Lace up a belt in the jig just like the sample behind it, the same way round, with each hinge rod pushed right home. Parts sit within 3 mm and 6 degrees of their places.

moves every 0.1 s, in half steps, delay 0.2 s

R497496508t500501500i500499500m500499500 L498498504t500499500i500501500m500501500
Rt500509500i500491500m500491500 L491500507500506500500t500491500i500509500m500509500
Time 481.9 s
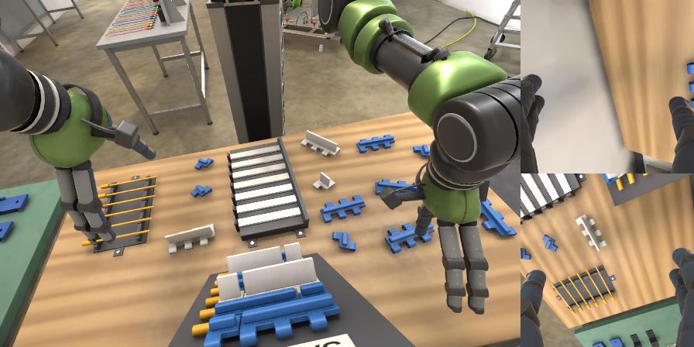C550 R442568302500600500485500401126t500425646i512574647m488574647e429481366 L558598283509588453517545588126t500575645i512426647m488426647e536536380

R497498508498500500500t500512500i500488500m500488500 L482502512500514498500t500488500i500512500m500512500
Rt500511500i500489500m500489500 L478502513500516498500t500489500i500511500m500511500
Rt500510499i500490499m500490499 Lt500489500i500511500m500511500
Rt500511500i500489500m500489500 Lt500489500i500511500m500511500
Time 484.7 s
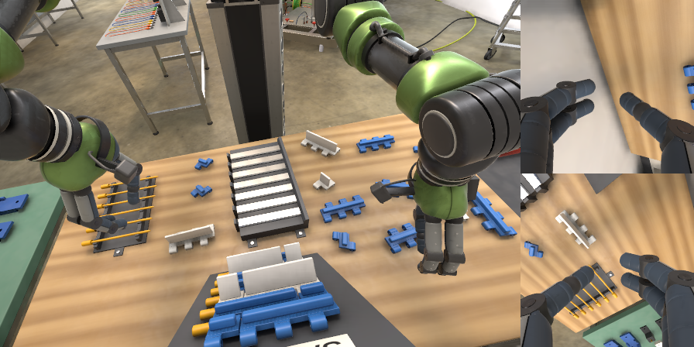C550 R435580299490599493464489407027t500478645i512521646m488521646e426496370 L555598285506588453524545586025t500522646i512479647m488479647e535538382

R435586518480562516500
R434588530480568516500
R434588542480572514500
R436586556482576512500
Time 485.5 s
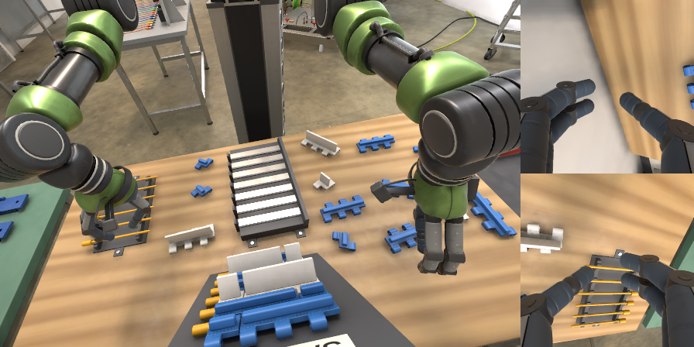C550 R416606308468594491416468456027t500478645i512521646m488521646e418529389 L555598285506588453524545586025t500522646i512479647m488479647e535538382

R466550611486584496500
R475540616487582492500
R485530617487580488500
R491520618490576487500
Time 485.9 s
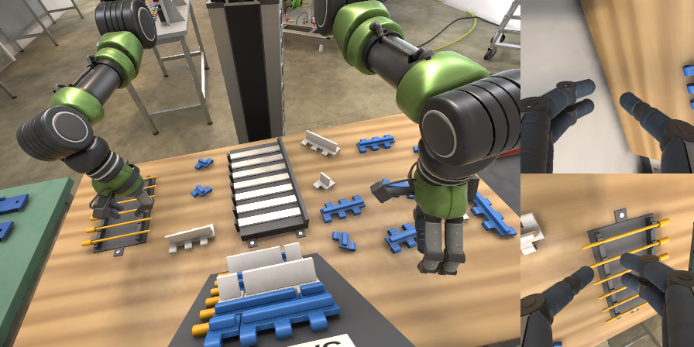C550 R409615324466594499406466501027t500478645i512521646m488521646e415546409 L555598285506588453524545586025t500522646i512479647m488479647e535538382

R500510613490572485500
R505502607492568483500
R510494600492562483500
R513488590492554481500
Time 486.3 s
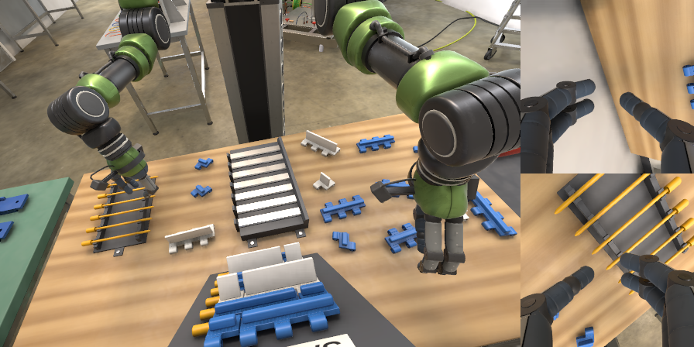C550 R408618342475597506413475542027t500478645i512521646m488521646e415556430 L555598285506588453524545586025t500522646i512479647m488479647e535538382

R514484578494548483500
R514482566494540483500
R511482556496534485500
R511486544495526489500
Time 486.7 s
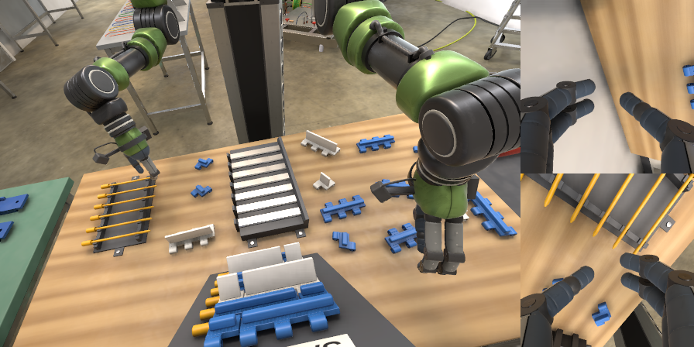C550 R410617356487599508427485567027t500478645i512521646m488521646e416559448 L555598285506588453524545586025t500522646i512479647m488479647e535538382

R508488531497518492500
R506492519499510496500
R501496510
hold
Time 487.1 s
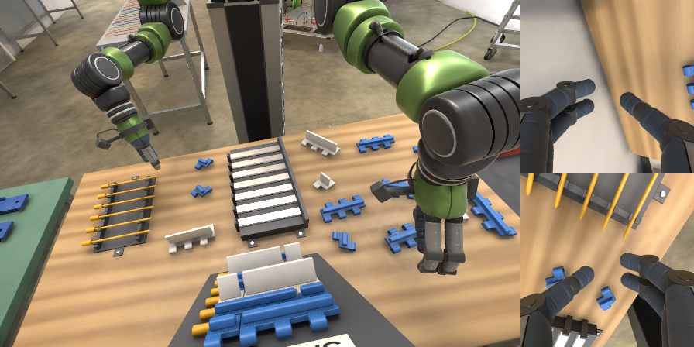C550 R412614363494600507437491577027t500478645i512521646m488521646e417560458 L555598285506588453524545586025t500522646i512479647m488479647e535538382

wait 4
R499498504
hold
R499498504
hold
hold
L495502507502508500500
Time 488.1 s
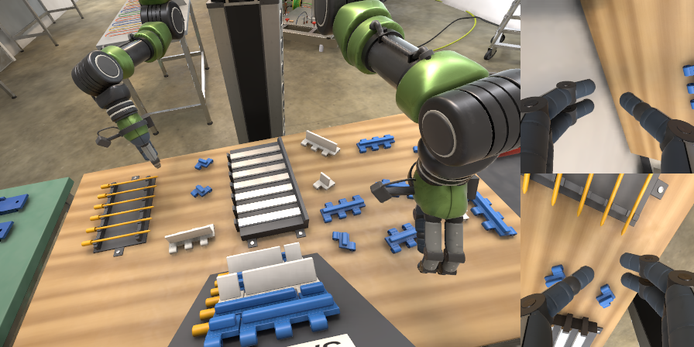C550 R413614364494600507438491578027t500478645i512521646m488521646e417560459 L555598285506588453524545586025t500522646i512479647m488479647e535538382

L492508513504518501500
L487516521508530501500
L485522526510538501500
L482526530512544502500
L482528532512546500500
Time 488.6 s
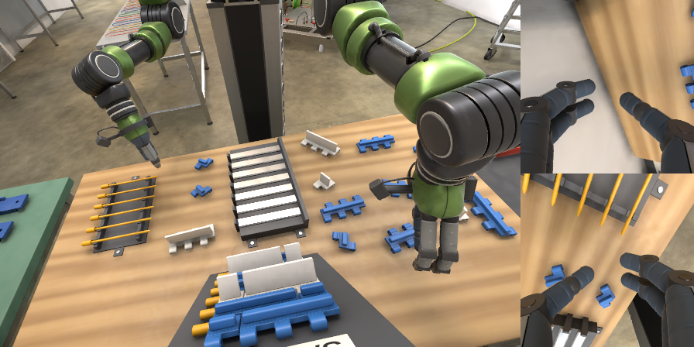C550 R413614364494600507438491578027t500478645i512521646m488521646e417560459 L554600286503589454531543585025t500522646i512479647m488479647e535539383

L480530532512548500500
L478530531512548498500
L478530531512548498500
L478528531511548495500
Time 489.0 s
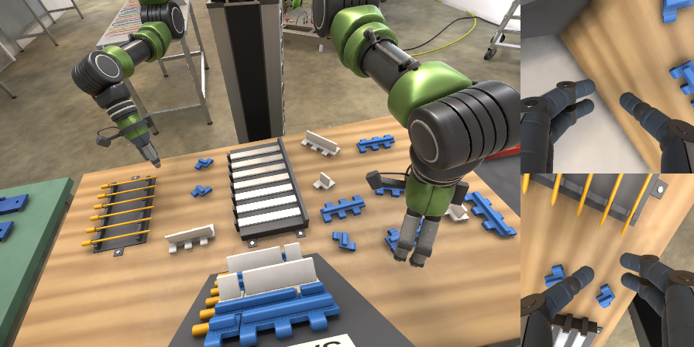C550 R413614364494600507438491578027t500478645i512521646m488521646e417560459 L551605292490592462553537576025t500522646i512479647m488479647e534541385

L480530532511548495500
L478530531511548495500
L480530532511546493500
L478528531511546493500
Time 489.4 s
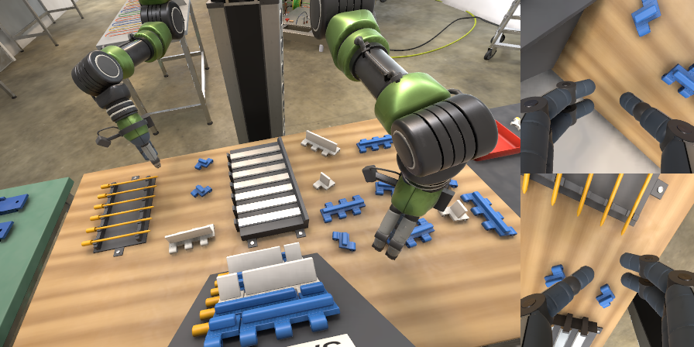C550 R412614364494600507438491578027t500478645i512521646m488521646e417560459 L547610296483594471573531561025t500522646i512479647m488479647e533542387

L478528531511548491500
L478530531509548491500
L478530531509548491500
L478530531507548491500
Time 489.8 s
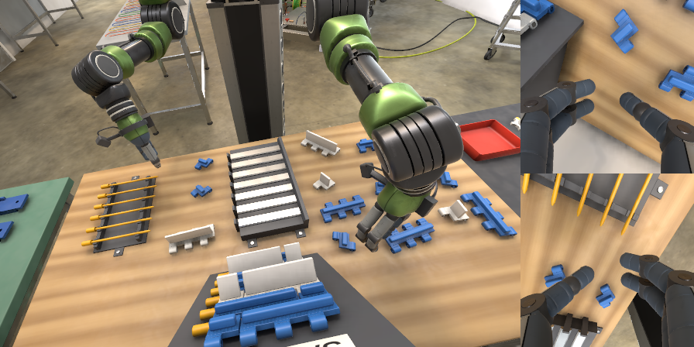C550 R413614364494600507438491578027t500478645i512521646m488521646e417560459 L544614301481596481586526545025t500522646i512479647m488479647e531543389

L476530531507548491500
L478530533507548489500
L478530531505548489500
L478532531505548489500
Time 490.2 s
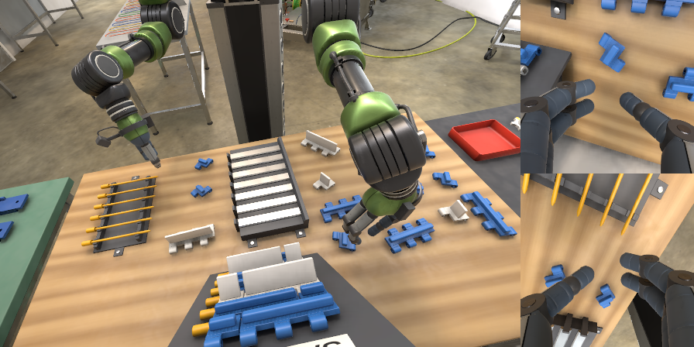C550 R412614364494600507438491578027t500478645i512521646m488521646e417560459 L540620306482598492596519518025t500522646i512479647m488479647e528546393

L478532529505546489500
L480532528503544488500
L485532522503536490500
L490528515501528492500
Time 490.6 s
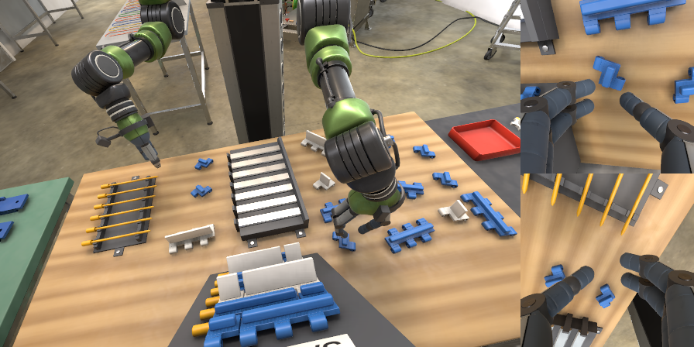C550 R412614364494600507438491578027t500478645i512521646m488521646e417560459 L537626311487599499599513493025t500522646i512479647m488479647e526549398

L493520509501518496500
hold
hold
hold
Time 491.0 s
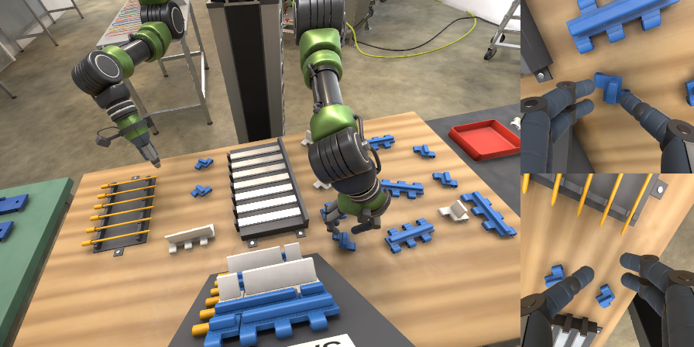C550 R412614364494600507438491578027t500478645i512521646m488521646e417560459 L535630313492600502597509478025t500522646i512479647m488479647e525550400

hold
hold
hold
L502500500
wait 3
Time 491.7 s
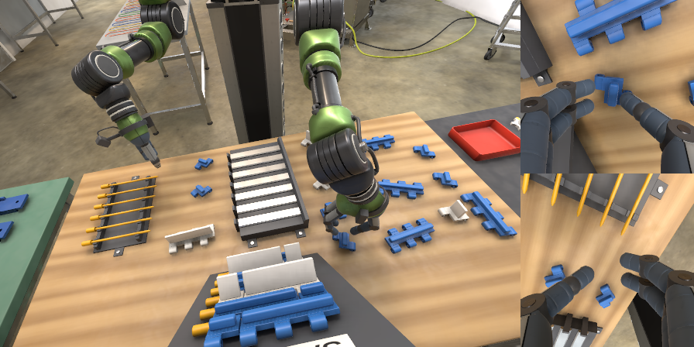C550 R412614364494600507438491578027t500478645i512521646m488521646e417560459 L535630313492600502597509477025t500522646i512479647m488479647e525550400

hold
L504502497500498500500t500495500i500505500m500505500
L509504493
L509512493t500495500i500505500m500505500
L504518497t500495500i500505500m500505500
L500526500t500495500i500505500m500505500
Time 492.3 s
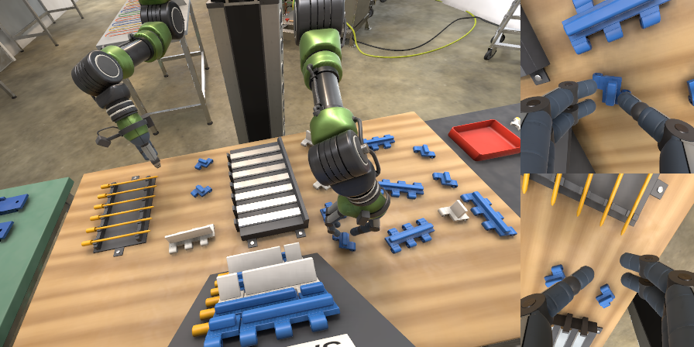C550 R412614364494600507438491578027t500478645i512521646m488521646e417560459 L536631312492600502597509478018t500518646i512483647m488483647e525549398

L500528502t500495500i500505500m500505500
L499526504t500495500i500506500m500506500
L499522504t500495500i500506500m500506500
Lt500496498i500504498m500504498
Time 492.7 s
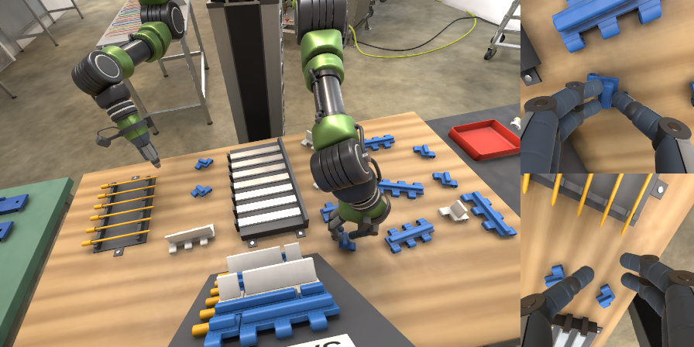C550 R412614364494600507438491578027t500478645i512521646m488521646e417560459 L536635312492600502597509478007t500512646i512488647m488488647e525548396

Lt500492496i500506497m500506497
hold
L500500502t500491497i500507497m500507497
L500480502t500491497i500508497m500508497
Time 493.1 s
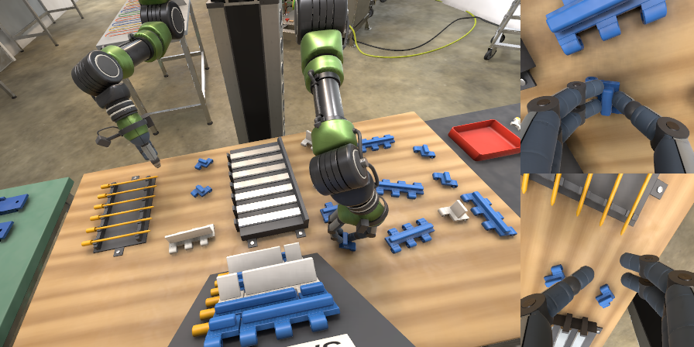C550 R412614364494600507438491578027t500478645i512521646m488521646e417560459 L536637312492600502597509478007t500512645i512488647m488488647e525547395

L497456506500504500500t500490496i500509496m500509496
L481430522500516500500
L460420543500528500500t500488495i500510496m500510496
L435432568500538500500
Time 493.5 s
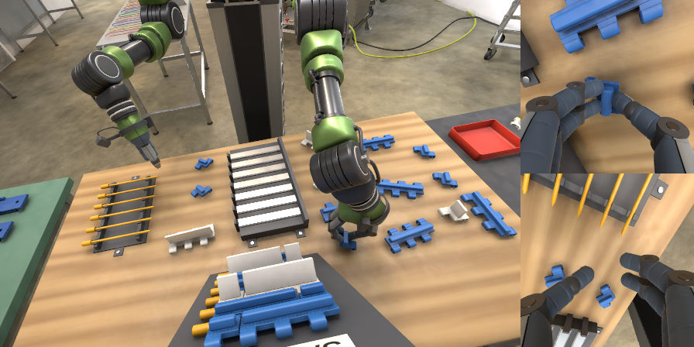C550 R412614364494600507438491578027t500478645i512521646m488521646e417560459 L536632312492600502597509476007t500512646i512488647m488488647e525549398

L419452586500544500500t500487494i500511496m500511496
L407474599500546500500
L402486603500546500500t500485493i500513495m500513495
L400494602502546500500
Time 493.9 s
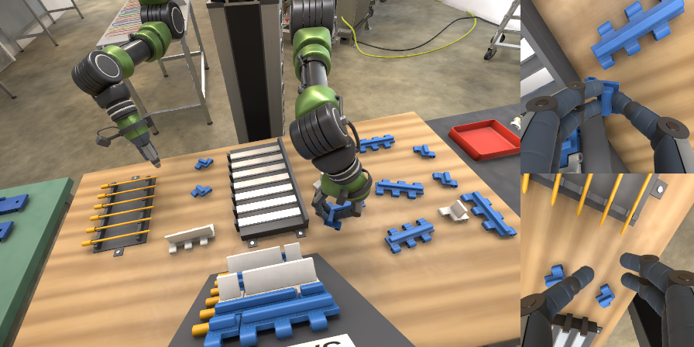C550 R412614364494600507438491578027t500478645i512521646m488521646e417560459 L526624322493600503590508458007t500512645i512488647m488488647e524555411

L400494602502546500500t500484493i500514494m500514494
L402494603502546502500
L402494605500546502500t500483491i500515493m500515493
L402494605500546502500
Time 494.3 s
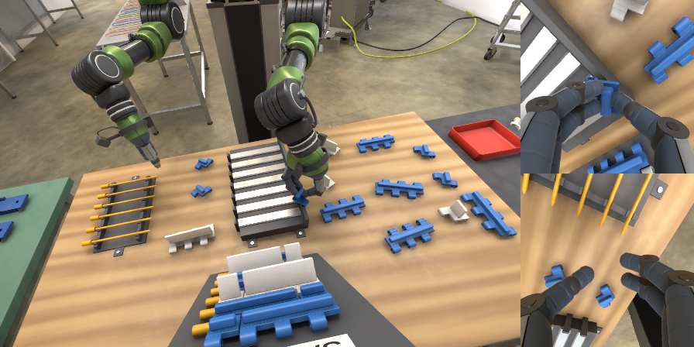C550 R412614364494600507438491578027t500478645i512521646m488521646e417560459 L509622340494600506575508434006t500511645i512488647m488488647e523559431

L402494603500546502500t500481491i500517493m500516493
L402494603502544502500
L403494601502544502500t500480490i500517492m500517492
L400496602502544502500
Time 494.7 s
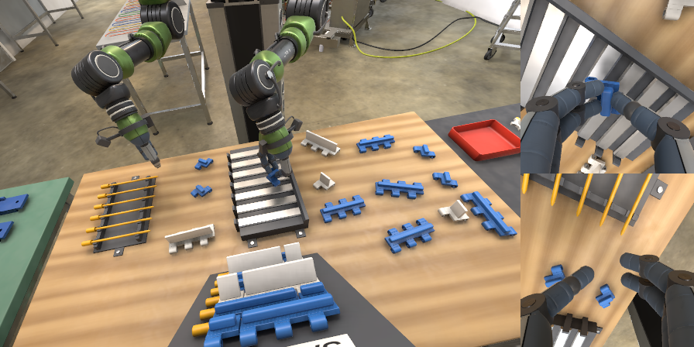C550 R412614364494600507438491578027t500478645i512521646m488521646e417560459 L493621356496600506556508418006t500511645i512488647m488488647e527560443

L402496603502546500500
L405502601502544500500
L410508593502542502500
L428524576502534502500
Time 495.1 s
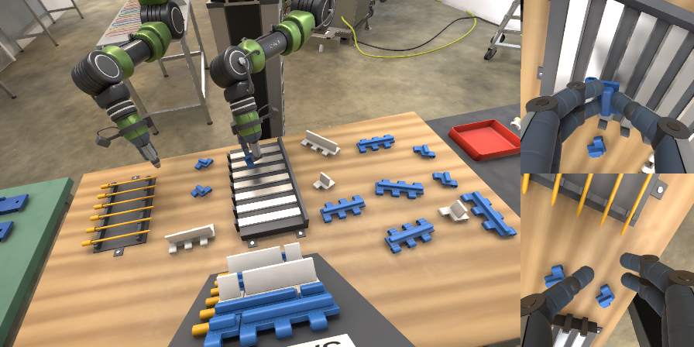C550 R412614364494600507438491578027t500478645i512521646m488521646e417560459 L479621370498600508537508407006t500511645i512488647m488488647e530560447

L451534552502526502500
L474530529502516502500
L488518513
hold
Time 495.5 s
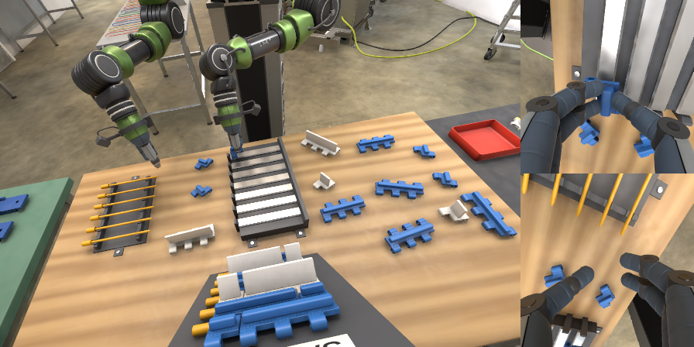C550 R412614364494600507438491578027t500478645i512521646m488521646e417560459 L468625382499600508518508402006t500511645i512488647m488488647e533560447

hold
hold
L504502502501502504500
L506508501501504508500
L506514501
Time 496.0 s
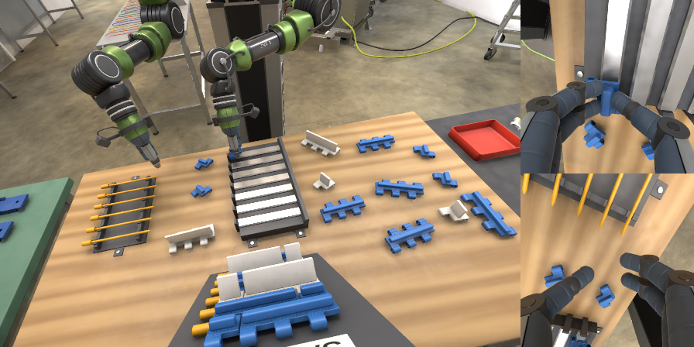C550 R412614364494600507438491578027t500478645i512521646m488521646e417560459 L467626383498600509517509402006t500511645i512488647m488488647e533560447

L504518501
L502518502
L500514502
L500508502
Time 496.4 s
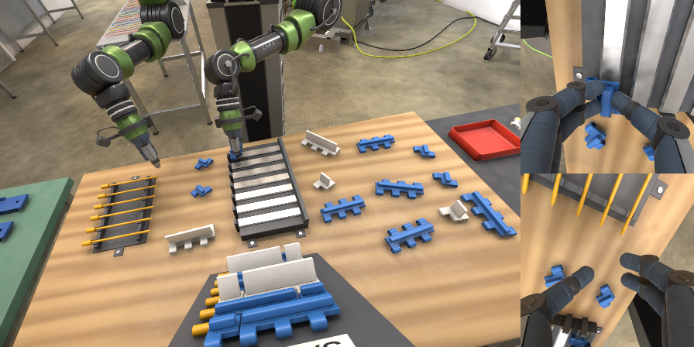C550 R412614364494600507438491578027t500478645i512521646m488521646e417560459 L468628382495599510515510402006t500511645i512488647m488488647e534559448

hold
hold
hold
hold
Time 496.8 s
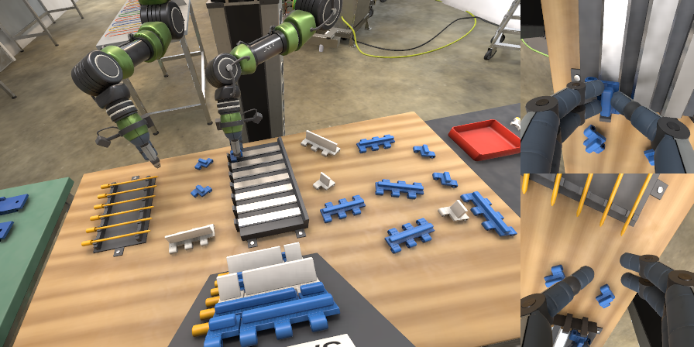C550 R412614364494600507438491578027t500478645i512521646m488521646e417560459 L468630383495599509515510402006t500511645i512488647m488488647e534559448

hold
L502502502
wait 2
Lt500485493i500513494m500513494
Lt500495498i500505498m500505498
Lt500501500i500499500m500499500
L502500502t500502500i500498500m500498500
L502498502t500503500i500497500m500497500
L502492502t500504500i500496500m500496500
L506478501500496500500t500509500i500493500m500493500
L512466500502488500500t500507500
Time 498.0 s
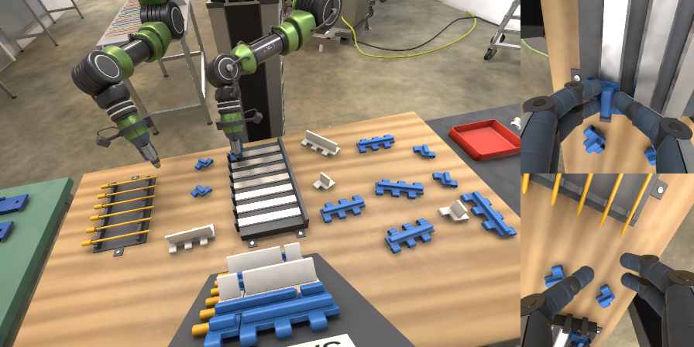C550 R412614364494600507438491578027t500478645i512521646m488521646e417560459 L468630383495599510515510402012t500515645i512485647m488485647e534559449

L531466496502476500500
L547472492502464502500
L562480490500456502500
L568484488500452502500
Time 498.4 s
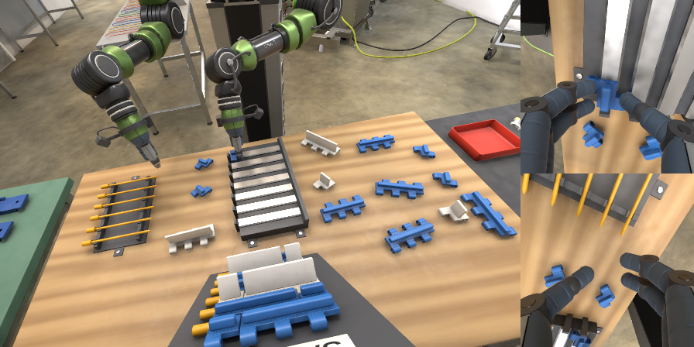C550 R412614364494600507438491578027t500478645i512521646m488521646e417560459 L471625382494599510522511403025t500522645i512479647m488479647e535559450

L570488489500450502500
L572492489500448502500
L572492489500448502500
L574494491500450502500
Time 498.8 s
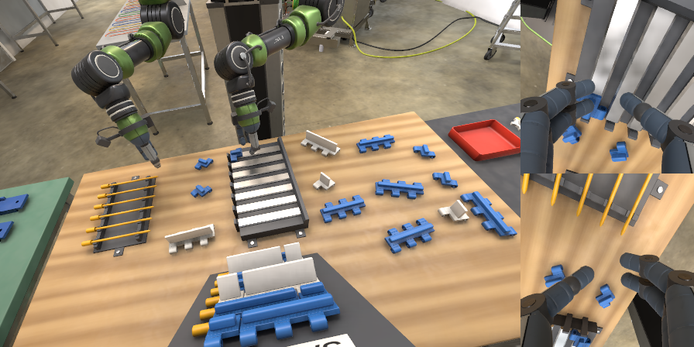C550 R412614364494600507438491578027t500478645i512521646m488521646e417560459 L481623380490599508546512412026t500522645i512479647m488479647e537559454

L571492493500450502500
L571492493500450502500
L571492495500450502500
L573492495500450502500
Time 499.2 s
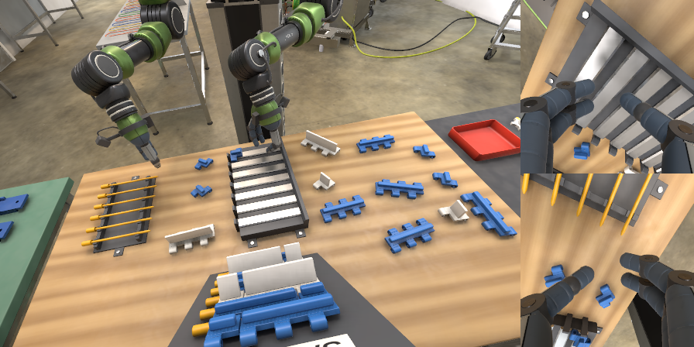C550 R412614364494600507438491578027t500478645i512521646m488521646e417560459 L492622378486599505569513429026t500522645i512479647m488479647e538558459

L573494495500450502500
L573494497498448502500
L571494499498448502500
L570492501498448500500
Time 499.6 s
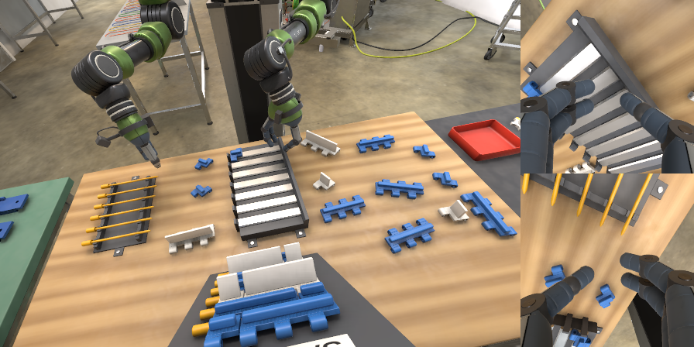C550 R412614364494600507438491578027t500478645i512521646m488521646e417560459 L504621377484599501586515450026t500522645i512479647m488479647e536557463

L570492501498450500500
L572492501498450500500
L572492501498450502500
L572492503498450502500
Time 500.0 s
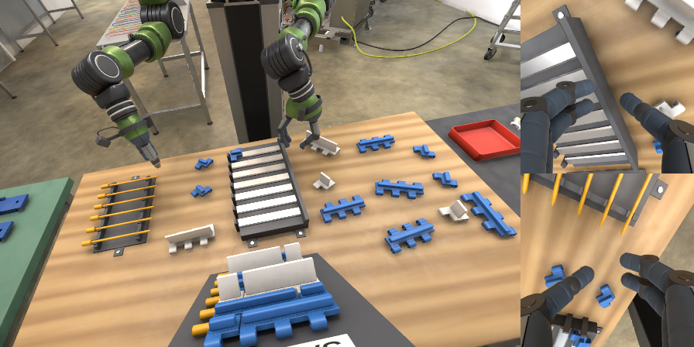C550 R412614364494600507438491578027t500478645i512521646m488521646e417560459 L515620376483598495596515476026t500522645i512479647m488479647e533557466

L570494503498450502500
L570494505498450500500
L570494507498448500500
L570492507498448500500
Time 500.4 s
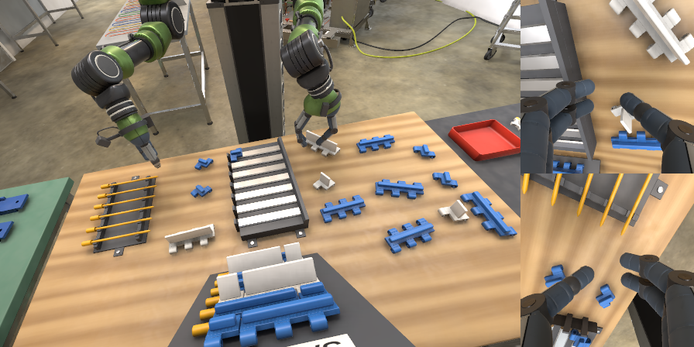C550 R412614364494600507438491578027t500478645i512521646m488521646e417560459 L527619376484598489599516504026t500522645i512479647m488479647e529557467

L572492507498448500500
L572492507498450500500
L571492509498450500500
L569494509496450499500
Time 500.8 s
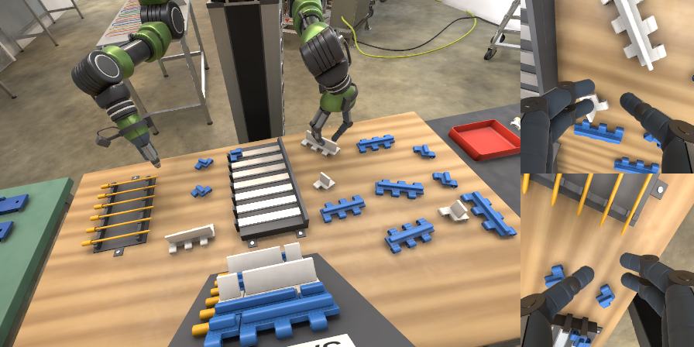C550 R412614364494600507438491578027t500478645i512521646m488521646e417560459 L538618377487598484593517531026t500522645i512479647m488479647e525557466

L569494511496450499500
L569494511496450499500
L571492513498450500500
L571492515498448498500
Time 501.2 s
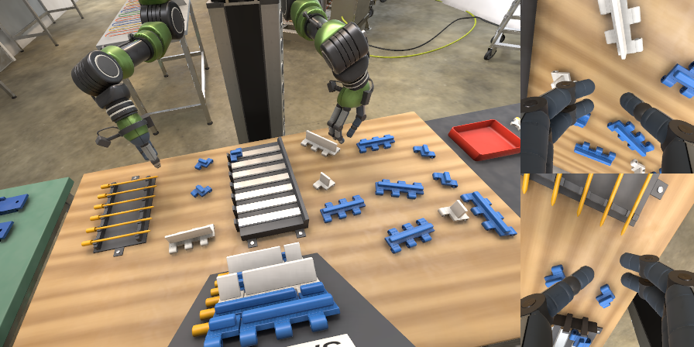C550 R412614364494600507438491578027t500478645i512521646m488521646e417560459 L549617378492597479581518555026t500522645i512479647m488479647e521557464

L571492515498448498500
L571492515498448498500
L569492515498450498500
L567492514498452498500
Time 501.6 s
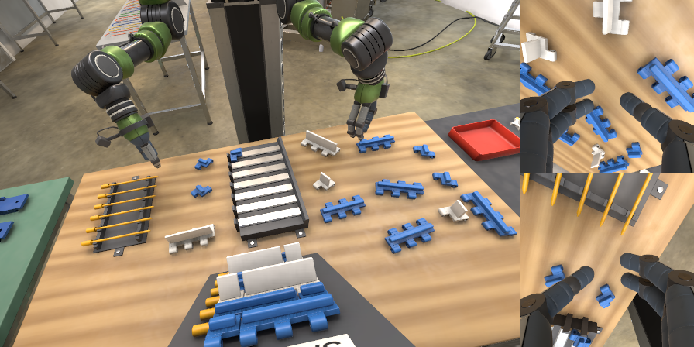C550 R412614364494600507438491578027t500478645i512521646m488521646e417560459 L561616380499597477563519576026t500522645i512479647m488479647e519558459

L557494515498460498500
L545496514498468500500
L527496509498480500500
hold
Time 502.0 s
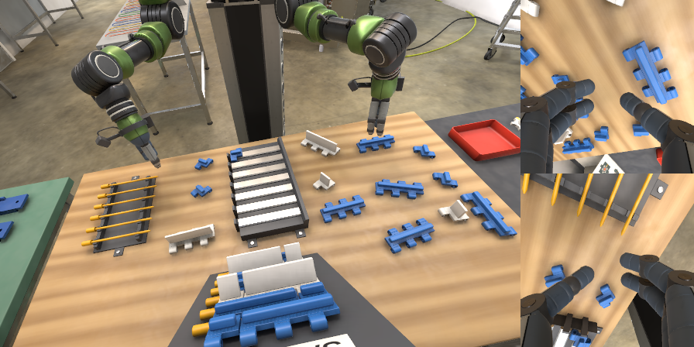C550 R412614364494600507438491578027t500478645i512521646m488521646e417560459 L571615382505597476542520589026t500522645i512479647m488479647e519559454

L506498503
hold
hold
hold
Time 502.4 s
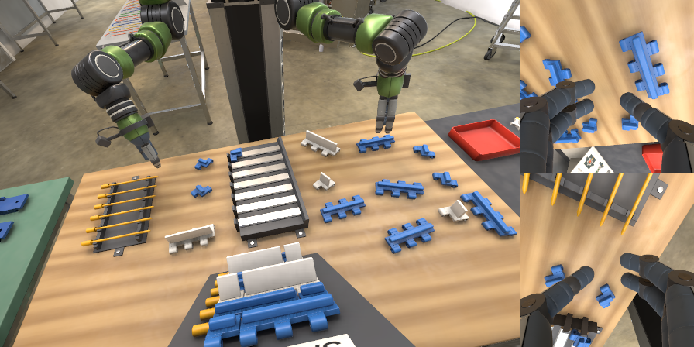C550 R412614364494600507438491578027t500478645i512521646m488521646e417560459 L574614382507597476536520591026t500522645i512479647m488479647e519559454

B501503495
B504511481
B508522462
B511530447
B512533442
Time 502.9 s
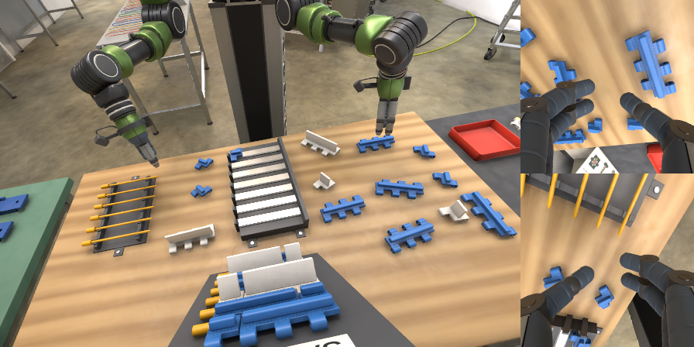C550 R411614365495600507440492580027t500478645i512521646m488521646e418560459 L573614378506597475539520590026t500522645i512479647m488479647e520559452

B511530448
B508522462
B504510482
hold
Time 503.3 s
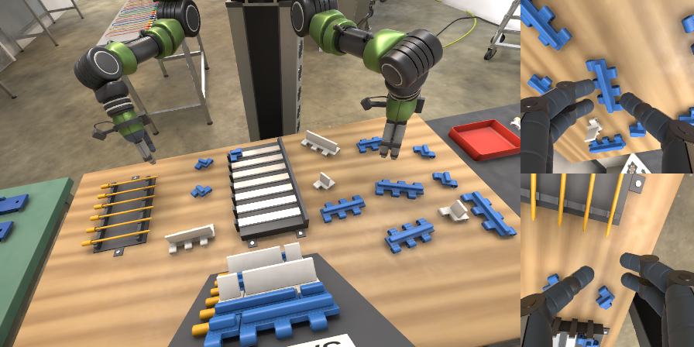C550 R409614368495600508453491588027t500478645i512521646m488521646e429560461 L571615356502597475552520583026t500522645i512479647m488479647e529559438

hold
hold
hold
hold
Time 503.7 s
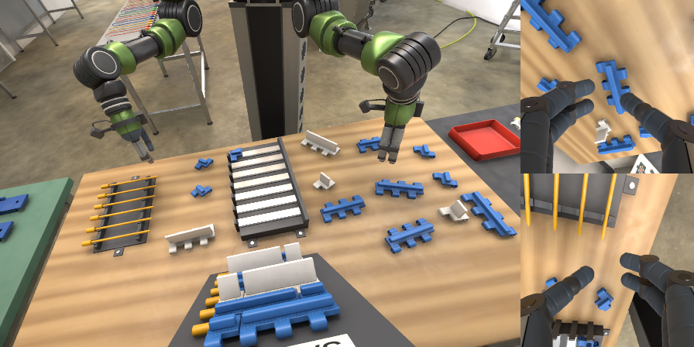C550 R406614370496600508455491589027t500478645i512521646m488521646e431560462 L568614355502597475554520582026t500522645i512479647m488479647e530559436

hold
hold
hold
hold
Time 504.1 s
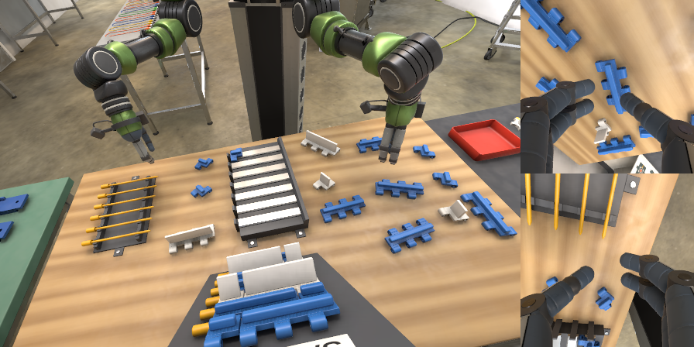C550 R408614369496600508455491589027t500478645i512521646m488521646e431560461 L569615354502597475554520582026t500522645i512479647m488479647e530559435

hold
hold
hold
hold
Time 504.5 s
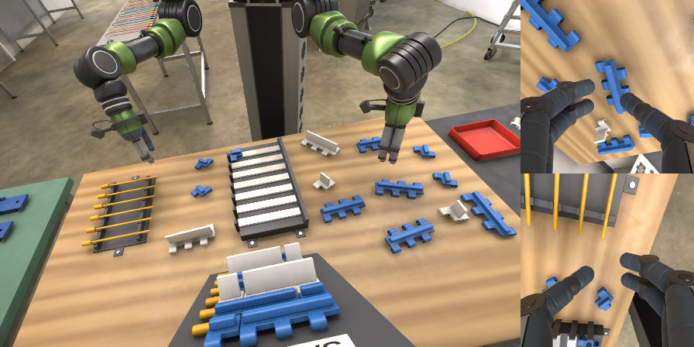C550 R407614369496600508455491589027t500478645i512521646m488521646e431560462 L569614355502597475554520582026t500522645i512479647m488479647e530559436

L503506518502492502500
L507514538504484502500
L513524563508472503500
L516532579510466505500
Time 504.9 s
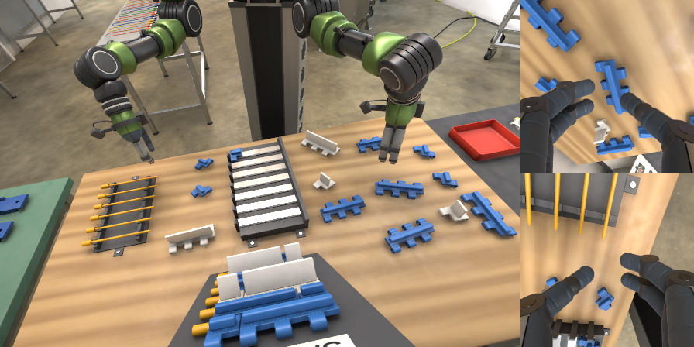C550 R407614369496600508455491589027t500478645i512521646m488521646e431560461 L569615356502597475552520583026t500522645i512479647m488479647e530559436

L519536591511460507500
L519540597511456507500
L522542599513454507500
L522542599513454507500
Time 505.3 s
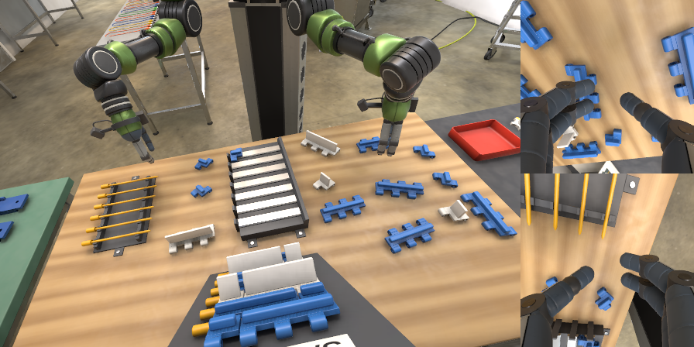C550 R407614369496600508455491589027t500478645i512521646m488521646e431560461 L572621370503598481532517593026t500522645i512479647m488479647e525558440

L521542597511456509500
L519544589511458509500
L514544573509464507500
L510542553506474506500
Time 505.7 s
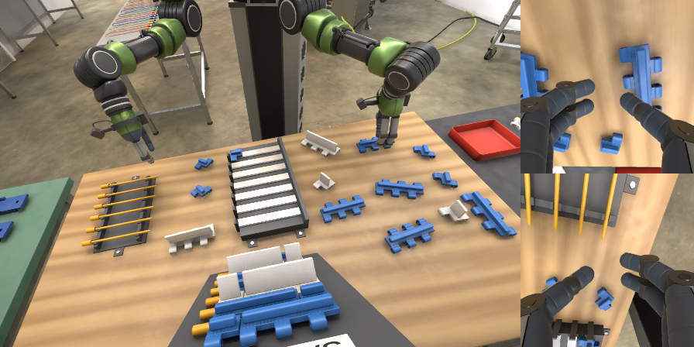C550 R407614369496600508455491589027t500478645i512521646m488521646e431560461 L576628385502599488508512599026t500522645i512479647m488479647e520557441

L506528532504484504500
hold
hold
hold
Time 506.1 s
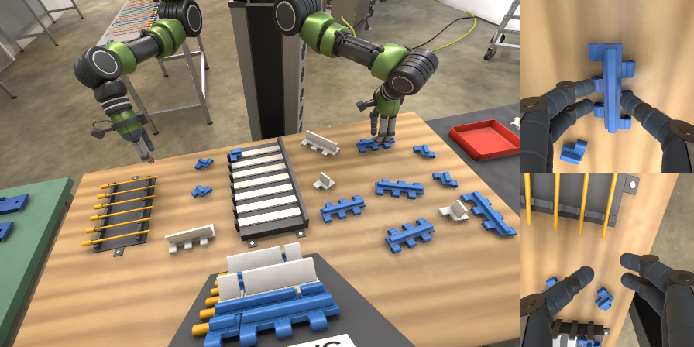C550 R407614369496600508455491589027t500478645i512521646m488521646e431560461 L577633391500600491496509599026t500522645i512479647m488479647e518557439

hold
L498512502t500496500i500505500m500505500
L494522504
L494528504t500496500i500505500m500505500
L496524502t500496500i500505500m500506500
